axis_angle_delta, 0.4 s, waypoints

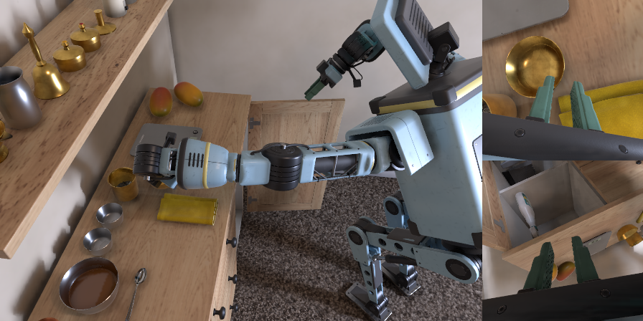R 439 208 948, 28 59 -76, -69 67 27, 24. L 456 737 883, 40 -37 -84, -90 -35 -28, 22. Camera -258 1027 1687, 56 -43 -71, -61 -79 0

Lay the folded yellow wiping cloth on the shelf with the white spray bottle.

right position: 0.0 0.0 0.0
left position: -0.2 0.2 0.4; rotation: -0.07 0.17 -0.98 0.1
